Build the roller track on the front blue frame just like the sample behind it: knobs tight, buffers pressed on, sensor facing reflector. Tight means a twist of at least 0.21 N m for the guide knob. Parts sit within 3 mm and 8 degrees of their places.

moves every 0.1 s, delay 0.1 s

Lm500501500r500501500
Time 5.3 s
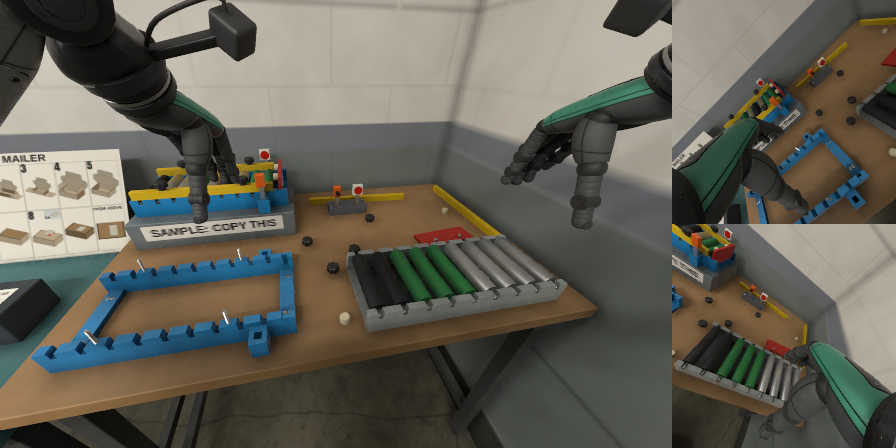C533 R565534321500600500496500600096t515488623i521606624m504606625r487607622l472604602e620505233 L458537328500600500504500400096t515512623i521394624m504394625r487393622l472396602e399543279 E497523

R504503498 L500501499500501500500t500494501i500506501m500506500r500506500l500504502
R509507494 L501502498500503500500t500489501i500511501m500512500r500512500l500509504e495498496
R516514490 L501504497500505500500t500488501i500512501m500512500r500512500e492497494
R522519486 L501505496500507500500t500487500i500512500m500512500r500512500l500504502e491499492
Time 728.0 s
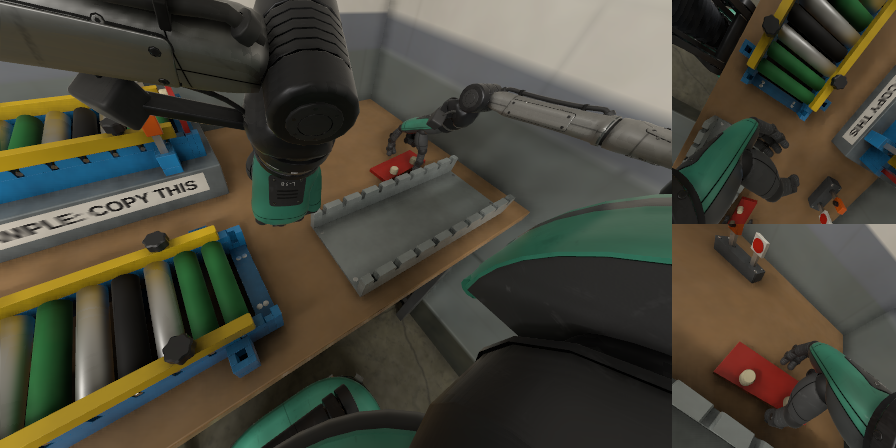C550 R554594389500600500438500578070t515504625i524590626m506590625r490540566l479539560e608531298 L480558318472545585496411546042t515482624i521425625m504425625r487424622l472422609e422500256 E468542

R499502500
R500502500
R500503500
R500503499
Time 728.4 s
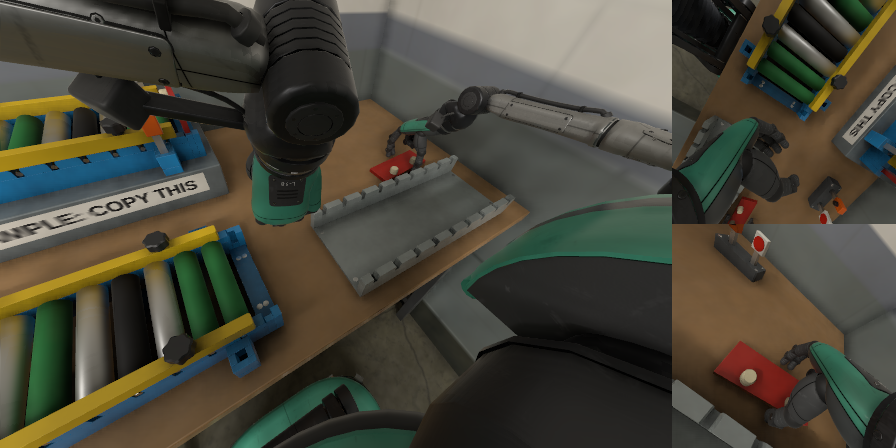C550 R553595389500600500438500578070t515504625i524590626m506590625r490540566l479539560e608531298 L480558318472545585496411545042t515482624i521425625m504425625r487424622l472422609e422500256 E468542

R500503499
R500503499
R500503500
R501504500
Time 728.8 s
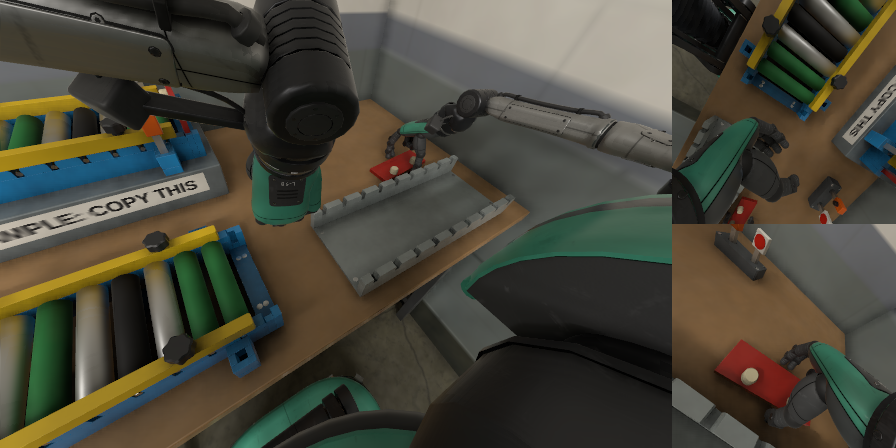C550 R553596389500600500438500578070t515504625i524590626m506590625r490540566l479539560e608531298 L480558318472545585496411545042t515482624i521425625m504425625r487424622l472422609e422500256 E468542

hold
R500500500500500500500
hold
hold
hold
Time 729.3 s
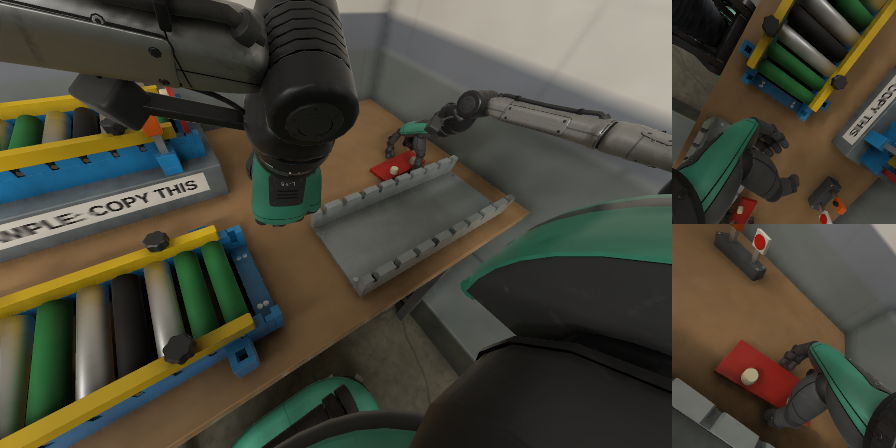C550 R553596389499600500438499578071t515504625i524590626m506589625r490540566l479539560e608531298 L480558318472545585496411546042t515482624i521425625m504425625r487424622l472422609e422500256 E468542

Rm501501500
hold
Rt500502500i500498500m500497500
R500501500t500503500i500496500m500495500
hold
Rt500503500i500496500m500495500
Rt500504500i500496500m500495500
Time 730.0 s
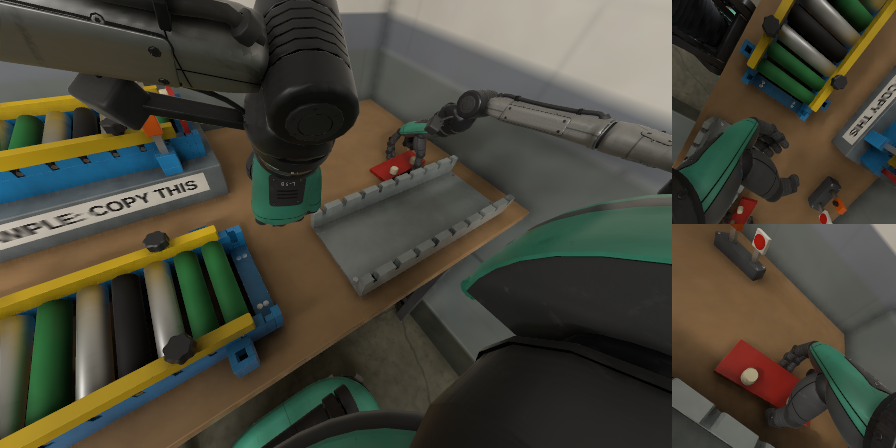C550 R553596389499600500438499578066t515505625i524586626m507586625r490540566l479539560e608531299 L480558318472545585496411545042t515482624i521425625m504425625r487424622l472422609e422500256 E468542

Ri500496500m500495500
Rt500504500i500496500m500495500
Rt500504500i500495500m499500500
Rt500504500m500501500
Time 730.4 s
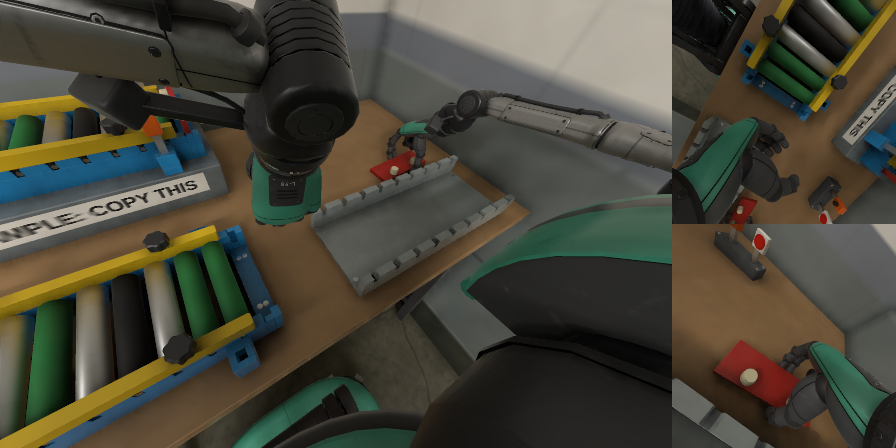C550 R553596389499600500438500578059t515508625i524582626m507581625r490540566l479539560e608531298 L480558318472545585496411545042t515482624i521425625m504425625r487424622l472422609e422500256 E468542

Rt500504500i500500499
Rt500507500i500497500m500496500r500500499l500500499
Rt501518498i499491499m500490498r500500497l500500497
Rt502528496i499485498m500485497
Rt502528496i499485498r500500497l501501497
Rt502530495i499483498m499484497r500500497l501501498
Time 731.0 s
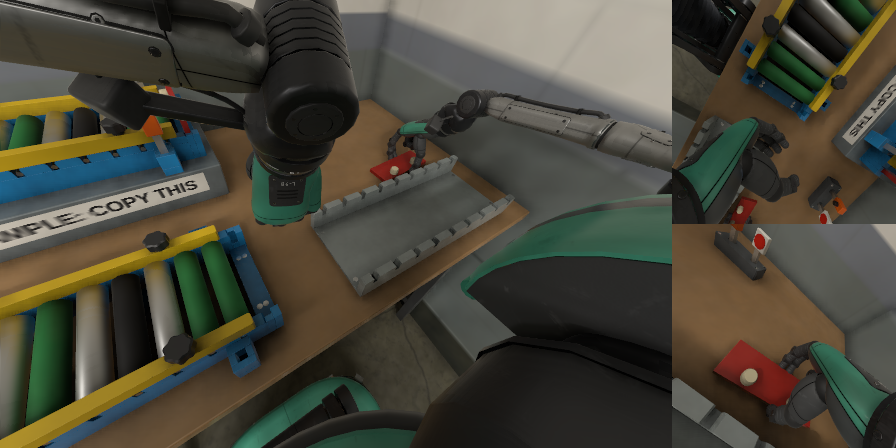C550 R553596389500600500438500578055t515510624i524580625m507580625r490540563l478539557e608531299 L480558318472545585496411545042t515482624i521425625m504425625r487424622l472422609e422500256 E468542

Rr500500497l501501498
Rr500500497l500500498
Rt502531494m500486496r500500497l500500498
hold
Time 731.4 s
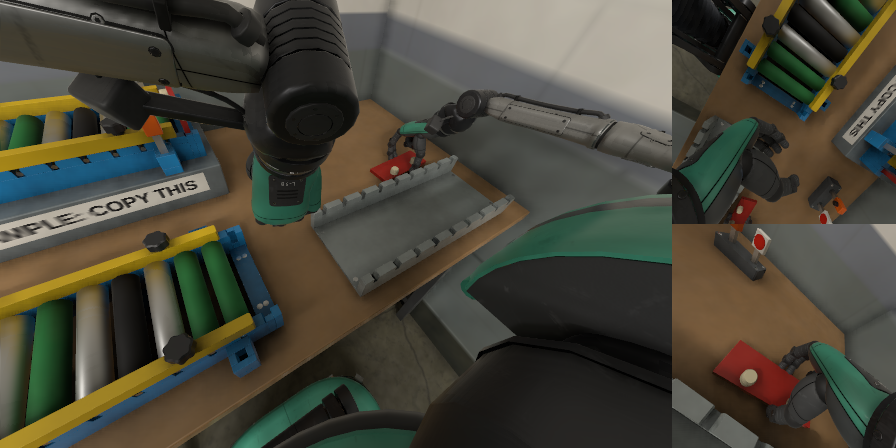C550 R553596389499600500438499578054t515510625i524579626m506579625r490540560l479540554e608531299 L480558318472545585496411545042t515482624i521425625m504425625r487424622l472422609e422500256 E468542

Rr500501498l500501498
hold
R500500500
Rr500501498l500501499
hold
R500499500
R500497500r499502499
R500496500
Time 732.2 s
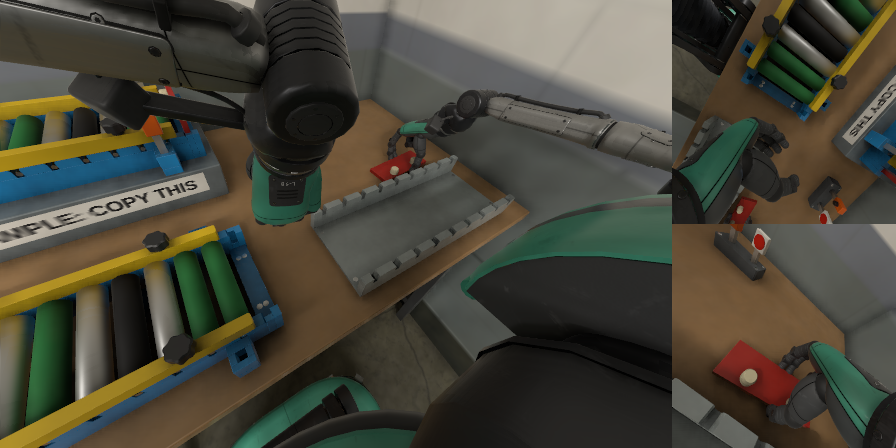C550 R553596389499600500438499578054t515510624i524579626m507579625r490542556l478542551e608531298 L480558318472545585496411545042t515482624i521425625m504425625r487424622l472422609e422500256 E468542

R500495500
R500495499
R500495499
R500495500
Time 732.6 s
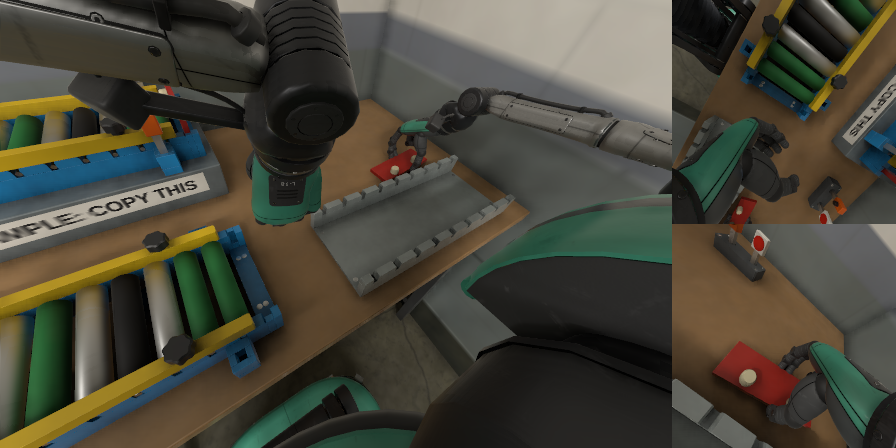C550 R553595389499600500438500578054t515510624i524579626m507579625r490543556l478542551e608531298 L480558318472545585496411546042t515482624i521425625m504425625r487424622l472422609e421500256 E468542

R500496500
R500496500
R500496499
hold
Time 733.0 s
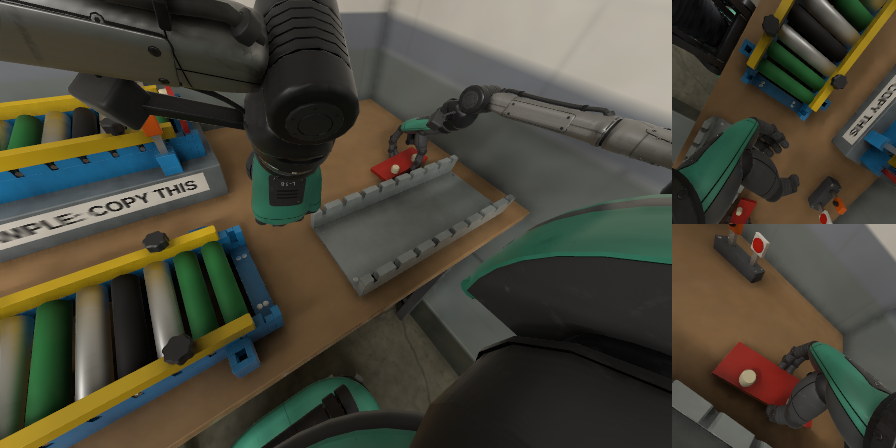C550 R553594389499600500438500578054t515510624i524579626m507579625r490543556l478542551e608530298 L480558318472545585496411546042t515482624i521425625m504425625r487424622l472422609e421500256 E468542

hold
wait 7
R499498499
hold
hold
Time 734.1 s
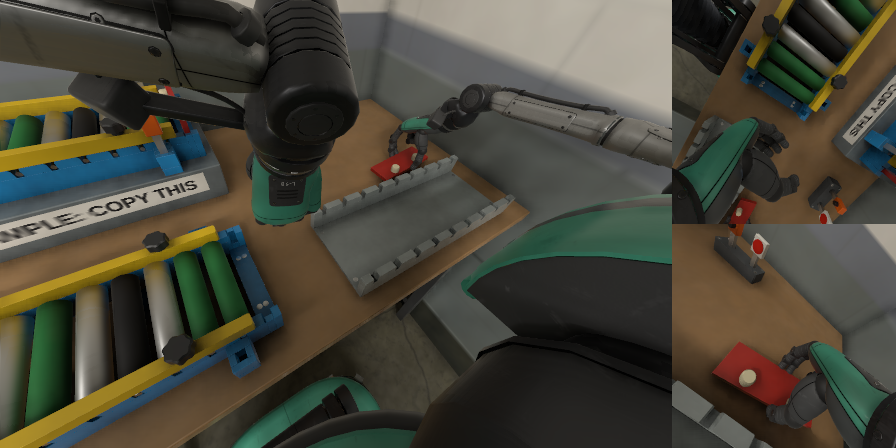C550 R553593389499600500438500578054t515510624i524579626m507579625r490543556l478542551e608530298 L480558318472545585496411546042t515482624i521425625m504425625r487424622l472422609e421500256 E468542

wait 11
R499494499
R497488498
R496482497
R495480496
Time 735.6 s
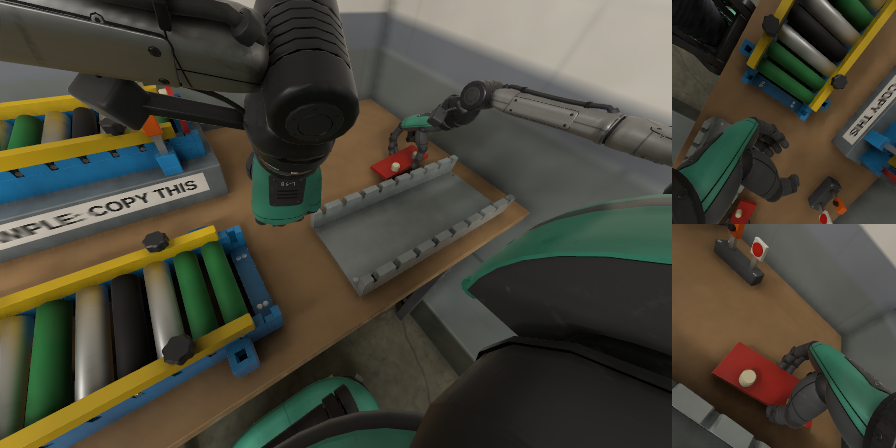C550 R553591389499600500438499578054t515510624i524579626m507579625r490543556l478542551e608530297 L479558318472545585496411546042t515482624i521425625m504425625r487424622l472422609e421500256 E468542

R494480496
R492482496
R490484494498500500500
R488486493497501500500
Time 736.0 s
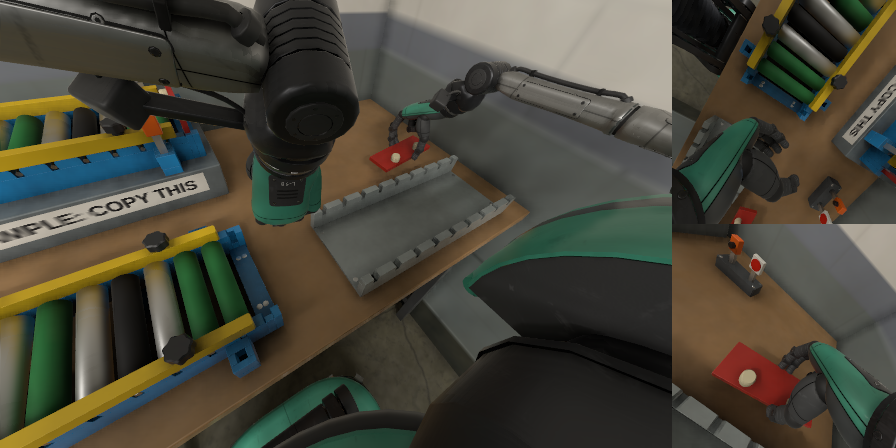C550 R550583387500600500438499578054t515510624i524579626m507579625r490543556l478542551e609529297 L479558318472545585496411546042t515482624i521425625m504425625r487424622l472422609e421500256 E468542

R485487491496501500500
R482487490495501500500t503531494i498484497
R480489488495502499500
R477491487494502500500
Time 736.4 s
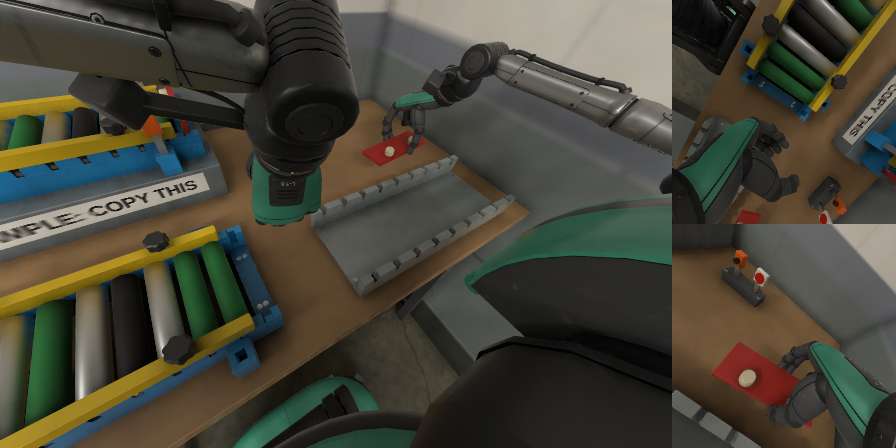C550 R544578383500600495439504579054t515510624i524579626m507579625r490543556l478542551e608530299 L480558318472545585496411546042t515482624i521425625m504425625r487424622l472422609e421500256 E468542

R477493486494502500500
R478493485494502499500
R478494485494501500500
R479494486495501500500
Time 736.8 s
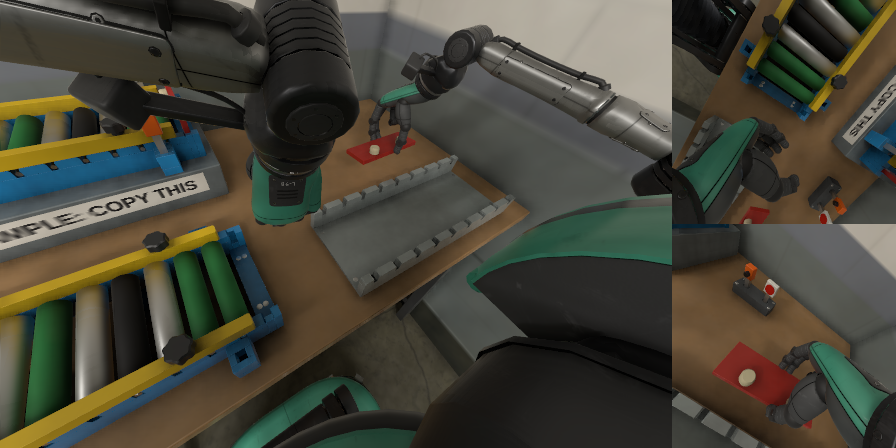C550 R534575377500599486442512580054t516510624i523579626m507579625r490543556l478542551e605533302 L480558318472545585496411546042t515482624i521425625m504425625r487424622l472422609e422500256 E468542

R479495486494502500500
R479495487494502500500
R478495487494501499500
R478495487494501499500
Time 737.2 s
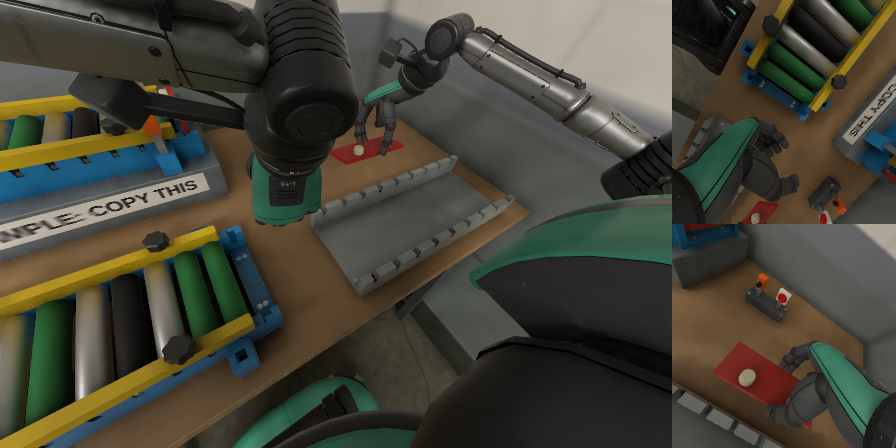C550 R525573371500597478444518581054t516510624i523579626m507579625r490543556l478542551e601537307 L480558318472545585496411546042t515482624i521425625m504425625r487424622l472422609e422500256 E468542

R478495487495502500500
R479495487495502500500
R479495487494502500500
R479495487494502500500
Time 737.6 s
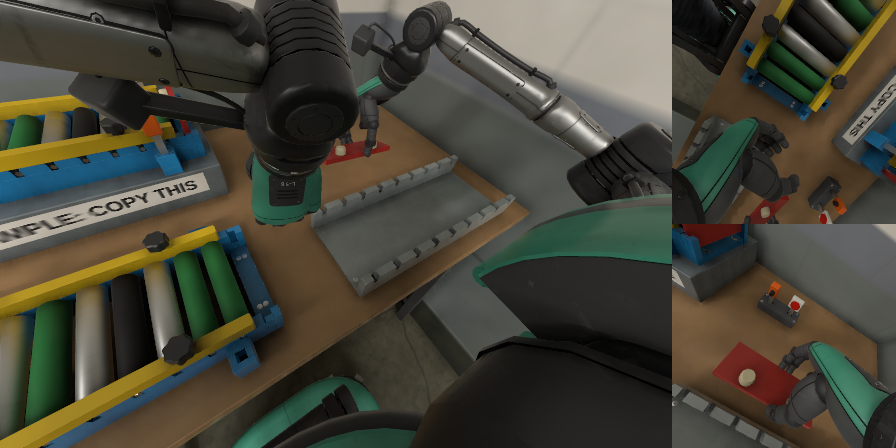C550 R516572365500595470446525580054t516510624i523579626m507579625r490543556l478542551e595540312 L480558318472545585496411546042t515482624i521425625m504425625r487424622l472422609e422500256 E468542

R479495487494501500500e485503511
R479495487494501499500t501531494
R479495486495502499500
R479495485496502500500
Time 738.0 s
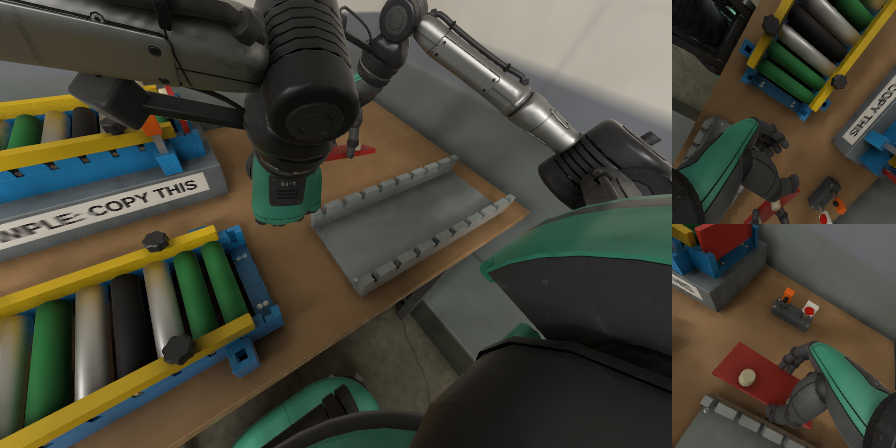C550 R506570359500592461448533579054t516510624i523579626m507579625r490543556l478542551e589542317 L480558318472545585496411546042t515482624i521425625m504425625r487424622l472422609e422500256 E468542

R479495485496501500500
R478496486497501500500
R478497486497501500500
R479497486
